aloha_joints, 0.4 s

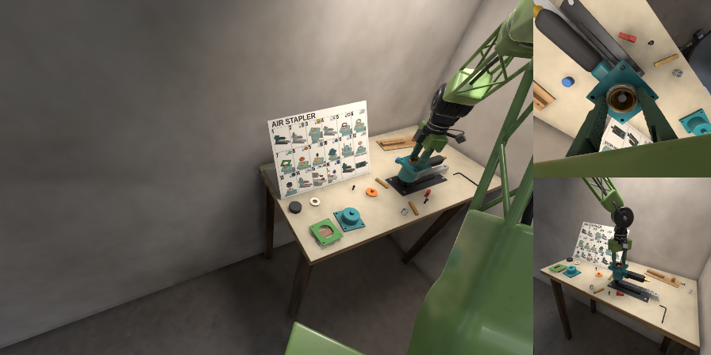R joints 2 35 104 0 41 -107, 829 -24 130, 0 0 -100, -97 -25 0, 48. Torso joints 588. Base. Head 23 45. Camera 15 227 692, 65 28 -71, 40 -92 0
[0.032, 0.609, 1.818, 0.003, 0.712, -1.861, 0.46, 0.588, 0.000, 0.000, 0.000, 0.407, 0.784]

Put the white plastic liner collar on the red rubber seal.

[0.032, 0.609, 1.818, 0.003, 0.712, -1.861, 0.61, 0.589, 0.000, 0.000, 0.000, 0.407, 0.784]
